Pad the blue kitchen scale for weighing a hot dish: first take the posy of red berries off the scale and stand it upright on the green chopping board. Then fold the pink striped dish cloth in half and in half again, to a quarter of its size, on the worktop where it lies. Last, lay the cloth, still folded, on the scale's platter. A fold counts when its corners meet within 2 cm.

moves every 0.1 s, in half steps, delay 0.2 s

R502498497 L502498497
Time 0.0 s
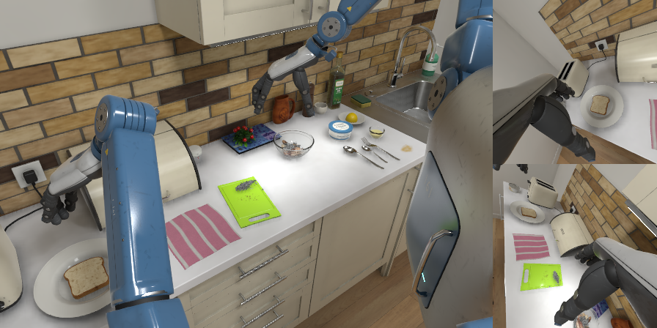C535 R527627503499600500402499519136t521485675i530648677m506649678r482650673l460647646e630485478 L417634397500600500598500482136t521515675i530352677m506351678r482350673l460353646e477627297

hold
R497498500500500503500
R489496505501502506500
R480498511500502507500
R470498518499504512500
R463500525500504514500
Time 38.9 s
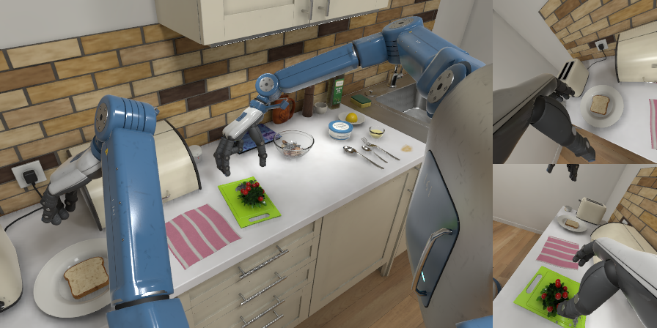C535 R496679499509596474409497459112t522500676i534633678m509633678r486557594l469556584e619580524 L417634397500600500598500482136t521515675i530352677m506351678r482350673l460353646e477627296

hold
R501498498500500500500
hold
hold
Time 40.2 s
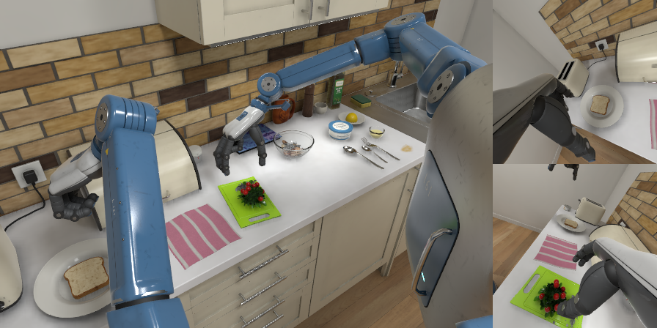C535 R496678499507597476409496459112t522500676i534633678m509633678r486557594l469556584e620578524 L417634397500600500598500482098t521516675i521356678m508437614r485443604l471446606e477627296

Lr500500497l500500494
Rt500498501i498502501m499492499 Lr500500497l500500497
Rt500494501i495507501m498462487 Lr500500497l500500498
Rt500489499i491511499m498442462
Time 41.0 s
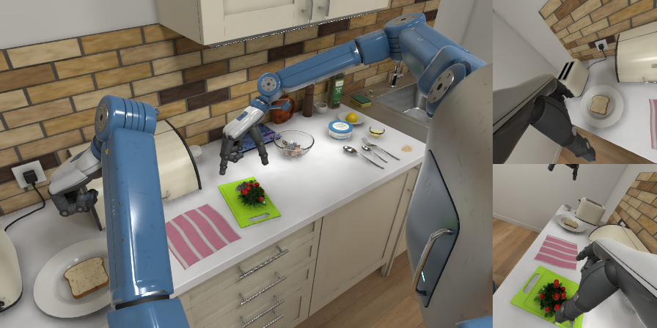C535 R496678499507597476409496459100t521486676i523648677m508566626r486557594l469556584e620578524 L417634397500600500598500482097t521516675i521357678m509438606r486443594l470444584e477627296

hold
hold
R500498493500506500500t500502501i500498501 L505506506501504498500t500498500i500500501e495490497
R496498488500514500500t500505501i500495501 L510516514503508500500t500495501i500503500e489482488
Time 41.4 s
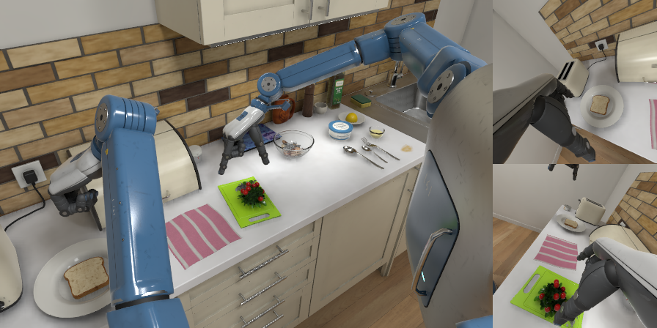C535 R496678499507597476409496459099t521484675i522649676m509562606r486557594l469556584e620578524 L417634397500600500598500482097t521516675i521357678m509438606r486443594l470444584e477627296

R493498483500520500500t500508501i500493501 L511526520504512498500t500493501i500507500e487478484
R492498480502524501500t500510501i499492501 L514528522504514498500t500491501i500509500e490482483
R491500479502528501500t500511501i500491501 L515532528505516496500t500490501i500509500e497496493
R490500476500530500500i500490500 L517538534507518497500t500490500i500509500e507514505
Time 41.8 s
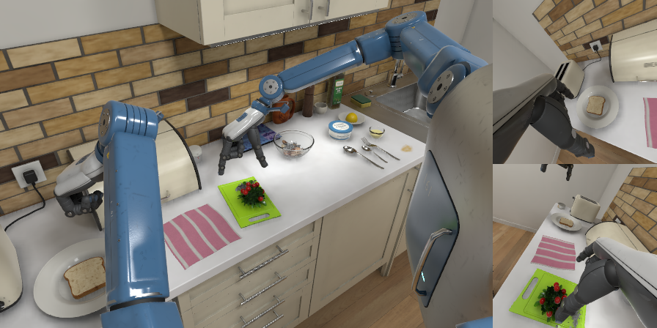C535 R494678497505597475405497469090t521490676i522641678m509561606r486557594l469556584e620577524 L419638401501600500597499476087t522509676i521363678m509438606r486443594l470444584e476624294

R488500475500530500500t500503498i500490500 L520544538508520496500t500490500i500510500e513526509
R488500475500530500500t500502498i500490500 L520544538508520496500t500490500i500510500
R488500475500530500500t500505499i500490500 L518544537508520496500t500490500i500510500
R490500473500530500500t500508500i500490500 L518546537508520496500t500490500i500504500
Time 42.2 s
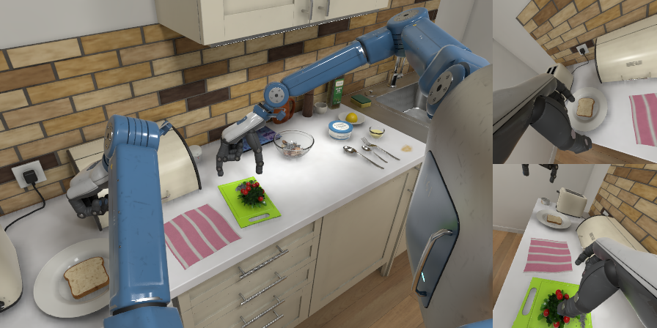C535 R492679493501597475401498489073t522500677i521628678m509561606r486557594l469556584e621575524 L422646408504600503593498464067t522495677i522376678m509438606r486443594l470444584e476625293

R491500471500530500500t500510500i500496500 L518544537507520497500t500497500i499500500
R490502473500530500500t500511500i500496500 L518544537508520499500t500493500i501510500m500500498r500500498l500500499
R490502473500530500500t500501500m500500499 L520544538508520499500t499500500i500501500m500500499r500500499l500500501
R490502473501530498500t500505500i500490499m500500497r500501498l501500499 L520546538508520496500t499498500i500501500l500500501
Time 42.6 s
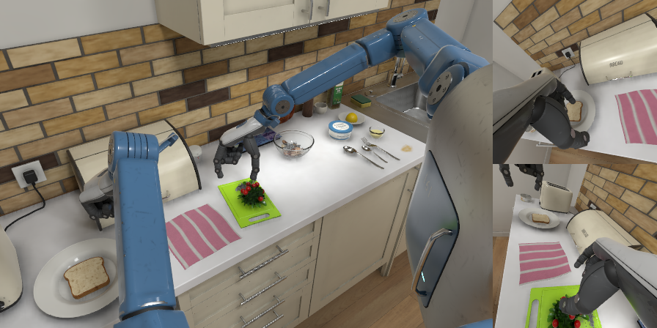C535 R489680488496597475401499511057t522511677i522618678m509561606r486557594l469556584e621576524 L425655416507600506587497451055t522486677i521382678m509438606r486443594l470444584e479630295

R488502475501530498500t500502500i500499500m499500500r500501500l501500500 L518542540508520496500t500499500m500500501r500500501
R488504475501530498500t500502500i500501500m500500501r500500501 L520544538508520496500
R490504476501530498500t500502500i500504500l500500501 L520546538508520499500
R490504476501530498500 L520544538508520499500i500499500
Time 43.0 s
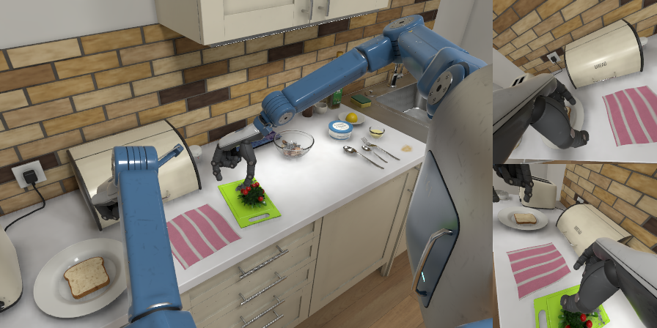C535 R486681484492597477405500532050t522516677i522613678m509561605r486558593l470556584e619580524 L428664424511599508579496439050t521483677i521385678m509438605r486443594l469444585e481634298

R489504478501530498500 L518544537508520499500e511510522
R490506476501530498500e469556495 L519544535508520496500
R491508479501530498500 L517544531507518497500
R491508479501530498500 L517544529507516497500
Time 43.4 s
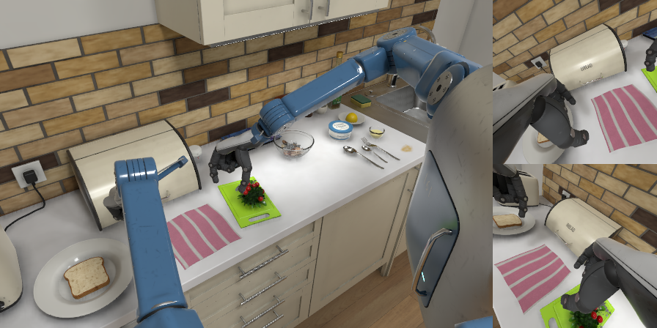C535 R483682480488597479414500551050t522517677i522615678m509562606r486557594l470556585e616589523 L431674433515598510569497428050t522483677i521385678m509438605r486443594l469444585e484637302

R491510479501530498500 L517544524507514497500
R492510480501530498500 L518542523507512497500
R492512480501530498500 L518538520
R491514481502528497500 L516536516
